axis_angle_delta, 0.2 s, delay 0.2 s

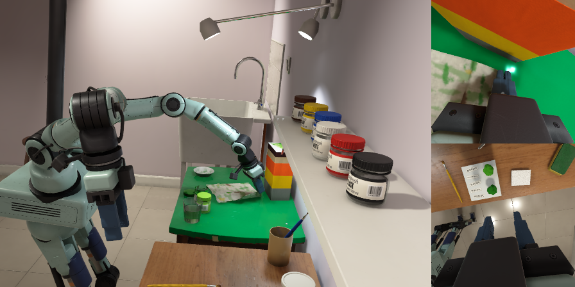R 303 -636 286, 18 0 -98, 0 -100 0, 39. L 651 236 14, 42 20 -88, 44 -90 0, 2. Camera 490 -1308 668, -2 96 -29, 100 4 6

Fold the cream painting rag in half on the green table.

right position: 0.0 0.0 0.0
left position: -0.4 1.6 2.2; rotation: -0.78 -0.23 -0.58 7.8; gripper: 0.0
